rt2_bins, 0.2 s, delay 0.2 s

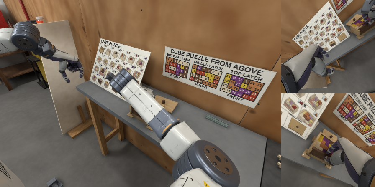R 571 89 83, 2 1 -100, 100 -4 2, 0, tips 15 36 125, 16 57 126, 6 44 65, -10 41 59, -21 41 53. L 430 369 202, 0 0 -100, -100 0 0, 29, tips 15 -16 125, 15 -77 126, 7 -43 74, -9 -40 66, -22 -39 60. Camera 198 -224 516, 62 53 -59, 65 -76 0

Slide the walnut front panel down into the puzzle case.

0 128 128 136 128 128 128 226 128 127 128 128 129 128 128 128 131 128 127 131 127 128 129 128 128 128 128 128 128 176 128 128 128 128 128 128 128 128 128 128 128 128 128 128 128
